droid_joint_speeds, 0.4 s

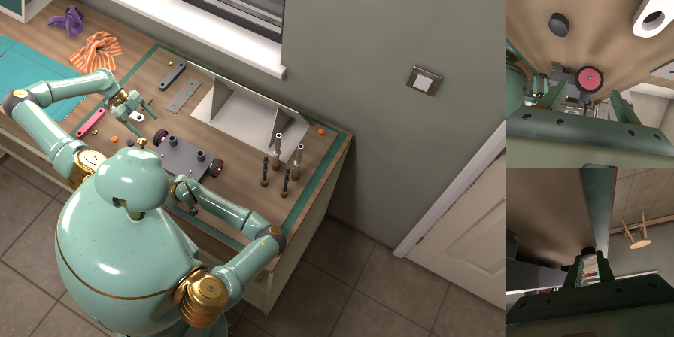R joints 70 0 -96 107 -139 57 -11, 255 214 832, -18 69 -70, -97 -25 0, 25. L joints 61 102 -76 104 161 -70 -78, 366 426 892, 19 -68 -71, 97 26 1, 80. Torso joints 259. Base. Camera -4 -502 2248, 34 35 -88, 72 -69 0

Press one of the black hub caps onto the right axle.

[0.06, -0.01, 0.05, 0.05, 0.03, 0.06, 0.02, 1.00, 0.00, 0.00, 0.00, 0.00, 0.00, 0.00, 0.00, 0.27, 0.000, 0.000, 0.000, 0.000]
